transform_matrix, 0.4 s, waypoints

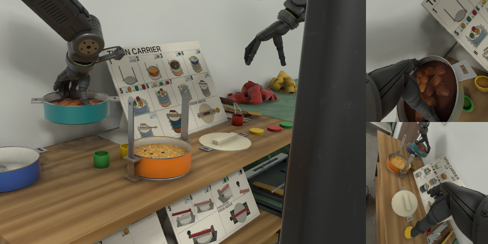R 517 -155 242, 0 0 -100, 28 96 0, 81, tips 13 -10 103, 18 89 104, 3 89 105, -11 90 102, -24 88 86. L 456 360 153, 2 -3 -100, -94 -34 -1, 81, tips 4 24 93, 17 -110 90, 3 -111 90, -10 -111 87, -26 -105 69. Base. Camera -537 379 414, 92 -26 -29, -26 -96 3
right matrix: -0.959 0.282 0.001 0.517 0.282 0.959 -0.003 -0.155 -0.002 -0.002 -1.000 0.242; gripper: 0.081; thumb: 0.013 -0.010 0.103; index: 0.018 0.089 0.104; middle: 0.003 0.089 0.105; ring: -0.011 0.090 0.102; little: -0.024 0.088 0.086
left matrix: 0.337 -0.941 0.017 0.456 -0.941 -0.338 -0.031 0.360 0.035 -0.006 -0.999 0.153; gripper: 0.081; thumb: 0.004 0.024 0.093; index: 0.017 -0.110 0.090; middle: 0.003 -0.111 0.090; ring: -0.010 -0.111 0.087; little: -0.026 -0.105 0.069
base: 0.000 0.000 0.000

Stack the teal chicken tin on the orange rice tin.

right matrix: -0.959 0.282 0.002 0.516 0.282 0.959 -0.003 -0.155 -0.002 -0.002 -1.000 0.242
left matrix: 0.047 -0.999 0.008 0.436 -0.998 -0.047 -0.033 0.353 0.033 -0.006 -0.999 0.177; thumb: 0.014 0.050 0.064; index: 0.021 -0.119 0.083; middle: 0.000 -0.117 0.087; ring: -0.012 -0.128 0.069; little: -0.026 -0.106 0.069
